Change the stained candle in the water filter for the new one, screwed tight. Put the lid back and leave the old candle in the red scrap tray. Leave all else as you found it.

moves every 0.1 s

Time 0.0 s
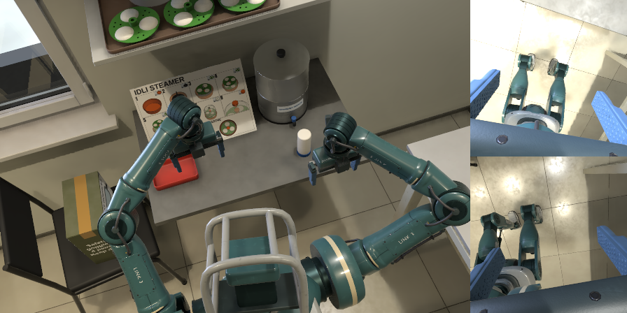C558 R536776401499600500594501533110e596743362 L448757406500600500594500534110e406737355

hold
R500503500 L500503500
R500509500e500509500 L500509500e500509500
R500516500e500516500 L500516500e501517500
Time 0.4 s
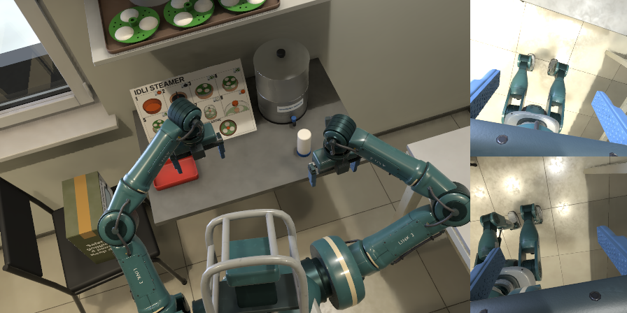C558 R536779401499600500594501533110e596745362 L448760406500600500594500534110e405738355

R500517500e499518500 L500517500e502519500
R500510500e499511500 L500510500e501511500
hold
hold
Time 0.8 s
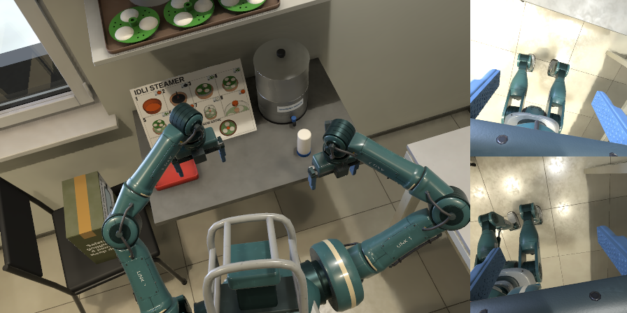C558 R536782401499600500594501533110e596750362 L448763406500600500594500534110e406743355

hold
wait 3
R501500501
R504501501501501501500
R507501501501503503500e506507495
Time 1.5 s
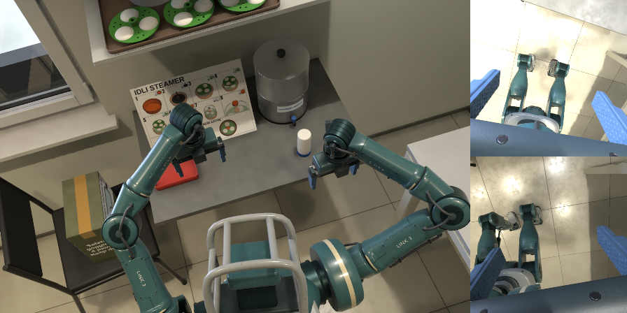C558 R537782402499600500594501533110e597751362 L448763406500600500594500534110e405743355

R509501502501503504500e507508493
R510502503501504505500e509511493
R512503503502504505500e511515493
R514504503502505506500e512518492
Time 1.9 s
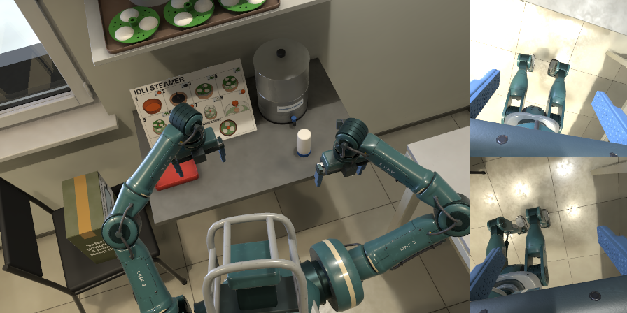C558 R541783403492600502596508528110e601755359 L448763406500600500594500534110e406743355

R514505504502504507500e513520492
R514507505502504509500e513523493
R513509506502504509500e513526495
R511511507501504509500e512528498
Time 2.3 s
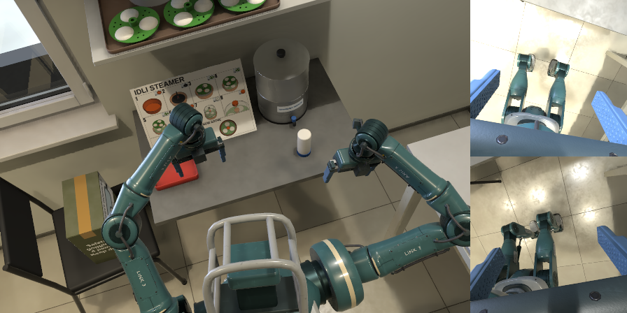C558 R547786405480598504596519522110e607765357 L448763406500600500594500534110e405743355

R508512508501502510500e511531502
R504513509501501510500e509532506
R500515510502500510500e507533509
R495515511501498509500e505532512
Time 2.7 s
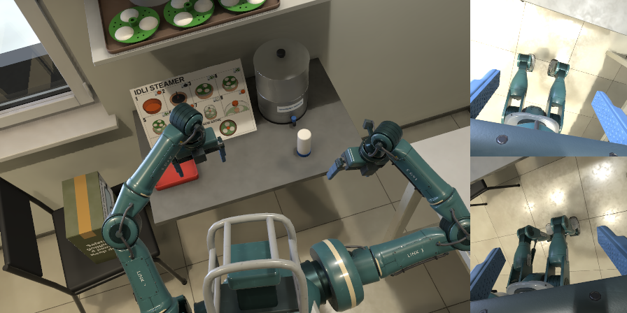C558 R548791409465594505592533520110e611779359 L448763406500600500594500534110e406743355

R490514512501496509500e502530517
R485513513501495508500e499528522
R480511514502494507500
R475509514503492505500e493522529
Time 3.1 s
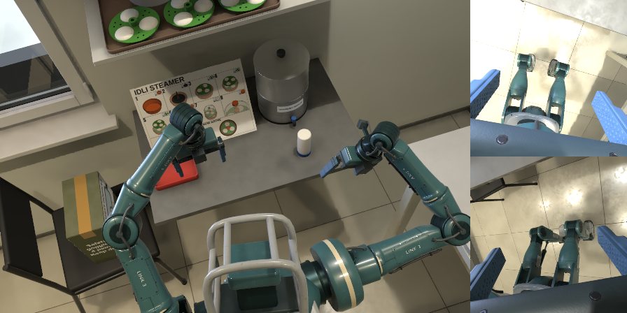C558 R542797414454589503586544527110e610790368 L448763406500600500594500534110e406743355

R471507513503491503500e490517532 Le499498500
R468504512503490502500e487510533 Le500499500
R465501511504490500500e485504534 L500501500e501501499
R464500509505489498500e483499534 Le501501500
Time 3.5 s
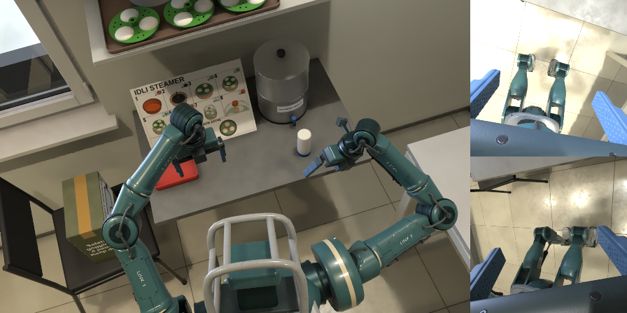C558 R529799418451587500580545540110e603795381 L448763406500600500594500534110e406743354

R467499507505490497500e483494529 Le500501500
R468497505506490496500e482490527
R469496504507491495500e482487525
R471496503507492494500e482483522
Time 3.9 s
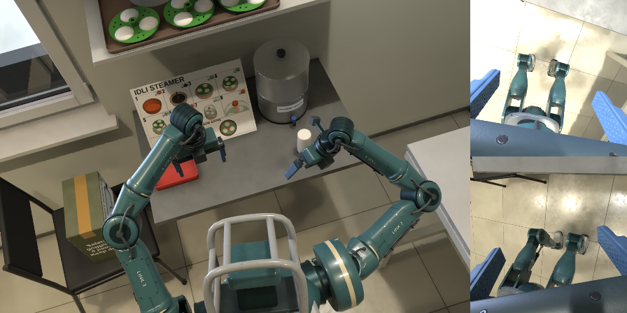C558 R517798419455589501576538554110e595792392 L448763406500600500594500534110e406743354

R474495502507493493500e482479519
R477495501507494493500e483480516
R480496501507495493500e485479512
R483496501506495493500e486478509
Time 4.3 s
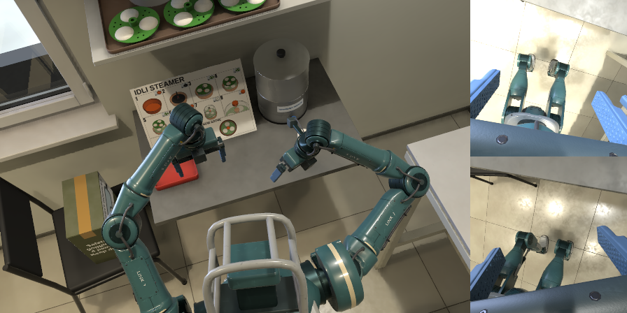C558 R505796419464593508572523565110e587783399 L448763406500600500594500534110e406743354

R486496500506496493500e488481507
R489497501505497494500e489483505
R492497501505498495500e492486503
R494497501504498497500e493489502
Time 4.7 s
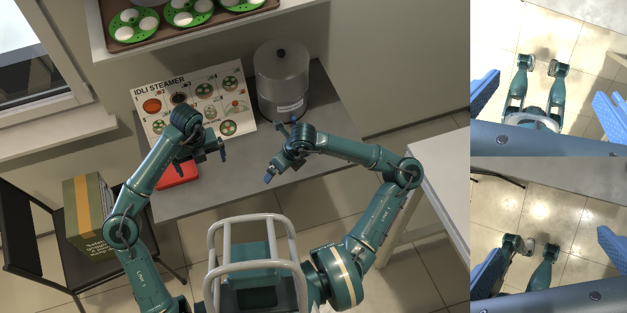C558 R500795419472595514571511570110e582776401 L448763406500600500594500534110e406743354

R495498500503499497500e495492502
Re497495501
R499500500
hold
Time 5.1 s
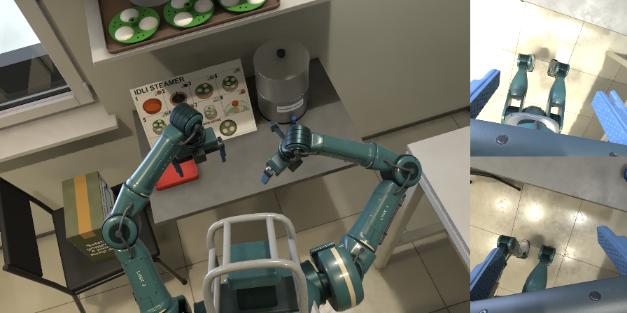C558 R499794419474595517570507571110e581773401 L448763406500600500594500534110e405743354

hold
R493499503501500500495 L495504497500502500496e493499496
R484498506503500501482 L488510493500505500487e483497490
R470496511505501502500 L477518489500508500500e471495481
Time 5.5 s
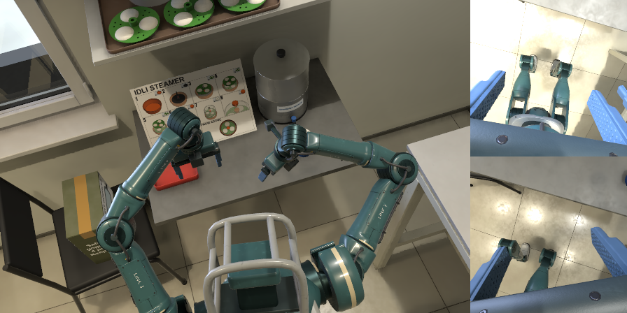C558 R494794420473594519570506571093e578773402 L445766404500600500596500529097e402742352

R460494515506502502478 L468524485500511500487e463496475
R449493519507503503500 L460531481500514500500e453505474
R443491521509504504478 L455536478500516499485e448516476
R445492521509504504500 L453538476499517499500e447524476
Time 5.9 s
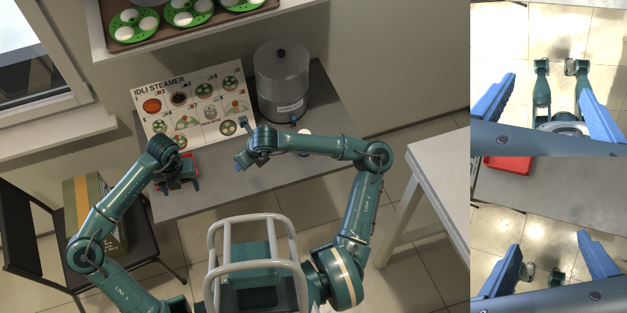C558 R473791426469590530573502568062e562767408 L429780395500600500600500509073e385744341

R452493518508503503490 L453537476499517500487e452527475
R465495514506502503500 L459533479500516501500
R477497509504501502500 L466528483500513501496
R490498505 L476520488500509500500
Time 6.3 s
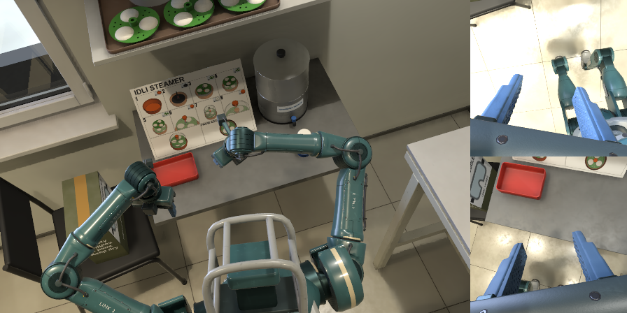C558 R459789430467587536575500566056e549764410 L415792386500600500599500489060e368755329

L483513492499506500500
R500500500 L491506496
hold
L500500499500500500500
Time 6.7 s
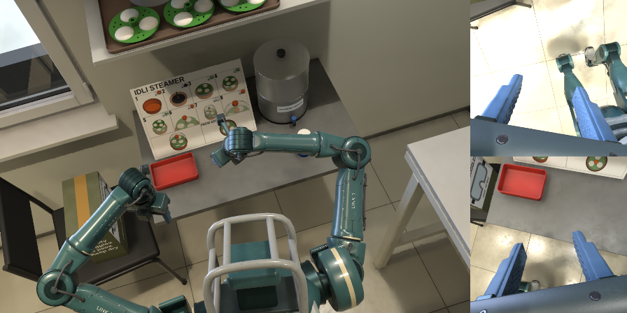C558 R459789430467587537575500566056e548764411 L410795383500600500599500484060e365759326

hold
hold
hold
B503498499
B509494498
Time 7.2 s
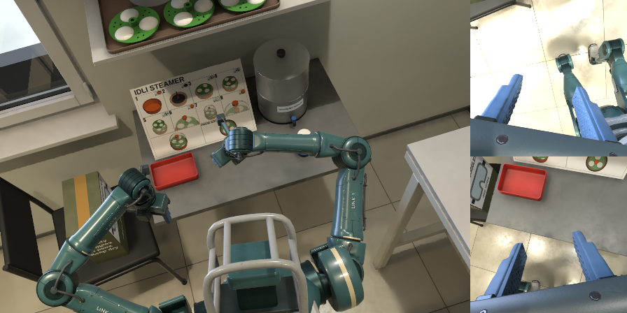C558 R459789430467587537575500566056e548764411 L411795383500600500599500484060e365759326

B516488497
B522483496
B527479495
L501500501 B533476494
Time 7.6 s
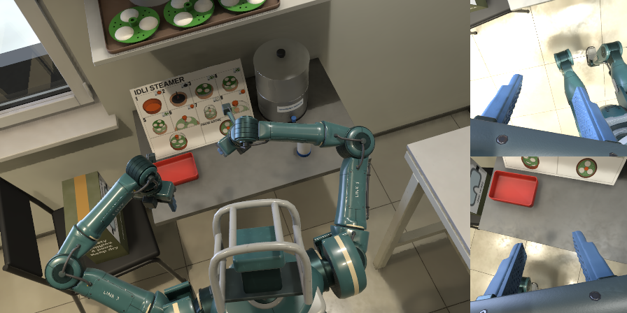C558 R463789441467587537576500565056e553764420 L415795394500600500599500483060e368759338

B538472494
B542468493
B546465492
R501500501 B548463491
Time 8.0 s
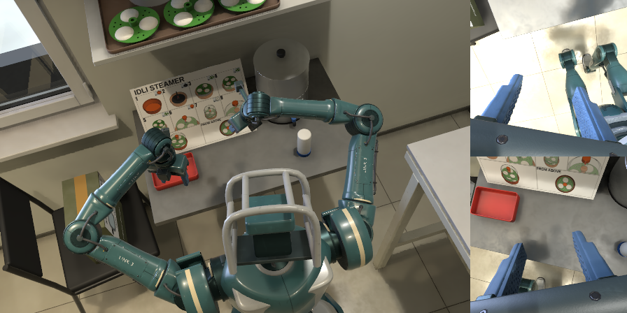C558 R473789462468587538577500564056e562764439 L423795416500600500598500481060e376759361

B550462491
B551461490
B552461490
B552461490
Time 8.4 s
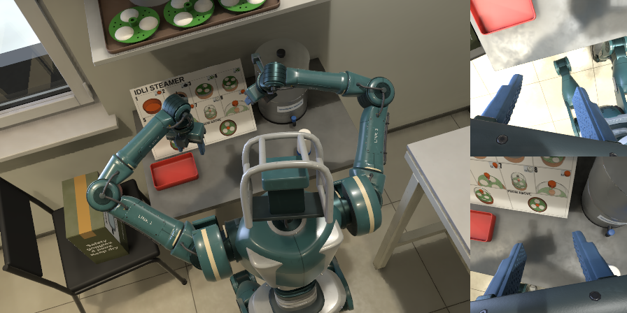C558 R485789488469587539579500562056e573764463 L434795444500600500598500478060e385759390

B551462491
B549463491
B547465492
B543468492
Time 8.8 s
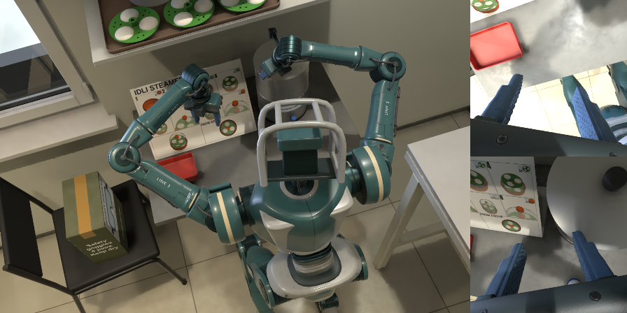C558 R498789513470587540580501559056e585764485 L446795470500600500597500476060e395759417

B538471493
B533475494
B528479495
B523483496
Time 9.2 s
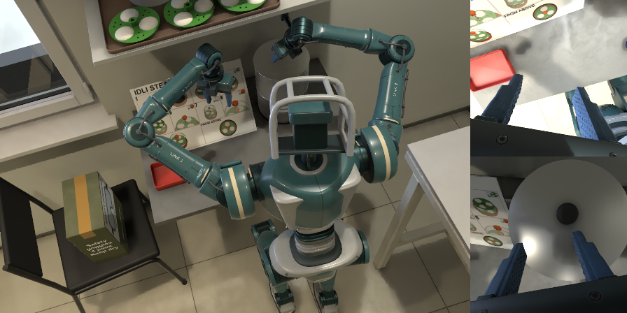C558 R507789530471587540581501558056e594764501 L454795488500600500596500474060e403759436

B517487497
B510492498
hold
hold
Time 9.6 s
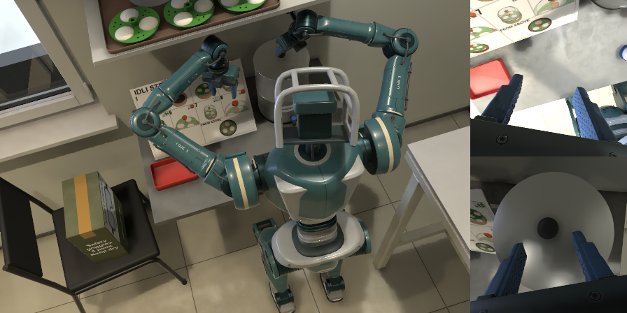C558 R510789536471587540582501557056e597764506 L457795494500600500596500473060e406759442

R499500499
R498505502
R497510504
R495514506
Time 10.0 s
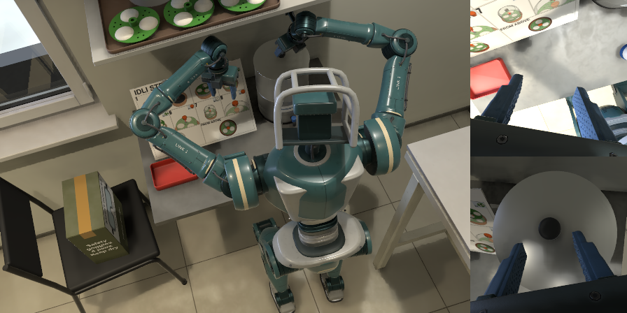C558 R509791536471587540582501557056e597765506 L457795494500600500596500473060e405759442

R494517507
R494518508
R495516507
R496513506
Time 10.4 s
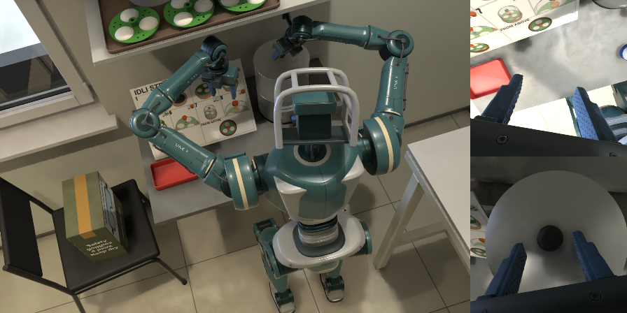C558 R507798539471587540582500557056e595768508 L457795494500600500596500473060e405759442

R497510505
R498506504
hold
hold
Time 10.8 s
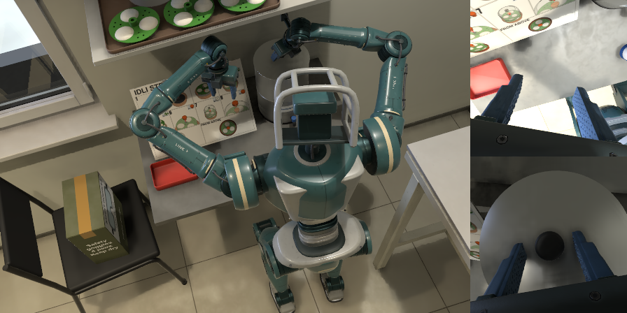C558 R506800541471587540582500557056e595769509 L457795494500600500596500473060e405759442

R500500499501500501460
R500500500501500501460
R500500500500500500460
R500500500500500500460
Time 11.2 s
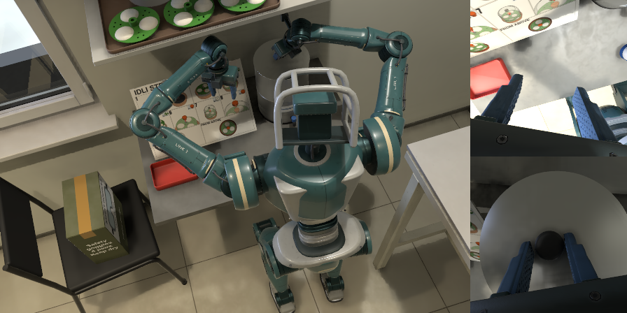C558 R506800541471586541582501557033e595769509 L457795494500600500596500473060e405759442

R500500499500500500467
hold
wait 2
R499493500
R499485500
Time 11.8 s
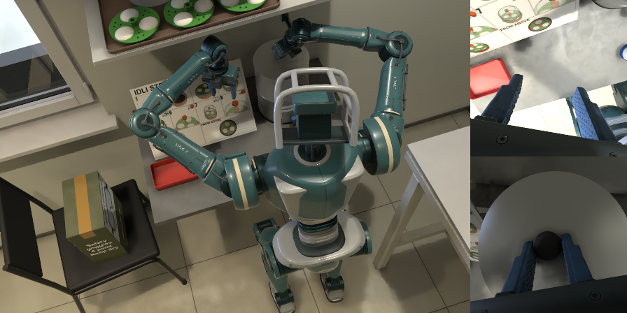C558 R506800541471586541582500557031e595769508 L457795494500600500596500473060e405759442

R503476500
R510475501 L501500500
R526482502 L505501504
R541492503 L511501510
